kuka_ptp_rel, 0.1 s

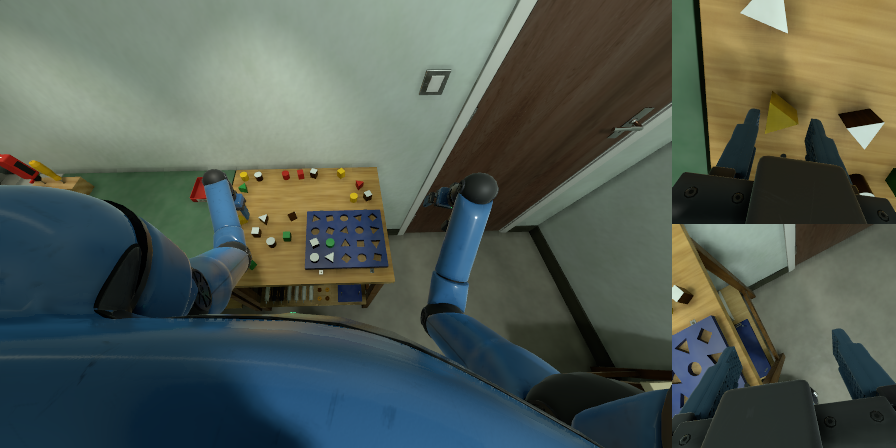R joints 0 17 113 0 -104 0, 586 -215 1030, 43 0 -90, 0 -100 0, 94. L joints 39 26 67 0 -92 -24, 476 535 833, 0 0 -100, 27 -96 0, 48. Torso joints 728. Base. Camera 95 17 1636, 48 13 -87, 25 -97 0

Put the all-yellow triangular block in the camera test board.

L: PTP_REL {A1 -0.02, A2 0.13, A3 -1.07, A4 -0.01, A5 0.95, A6 0.02}
